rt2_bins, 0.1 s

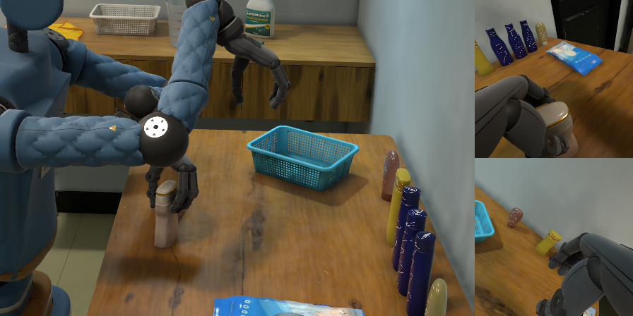R 595 -49 311, 0 0 -100, 100 0 0, 50, tips 17 14 124, 27 80 125, 6 80 125, -16 81 121. L 421 -92 93, -15 -37 -91, -92 38 0, 30, tips 17 -22 123, 25 -68 125, 6 -69 125, -14 -66 121. Camera 541 -1513 843, 1 91 -41, 100 0 3

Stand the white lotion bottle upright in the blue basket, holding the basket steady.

0 128 128 128 128 128 128 126 128 124 128 128 130 128 128 129 128 128 128 128 128 128 132 128 128 128 217 128 127 128 128 129 128 128 129 128 128 129 127
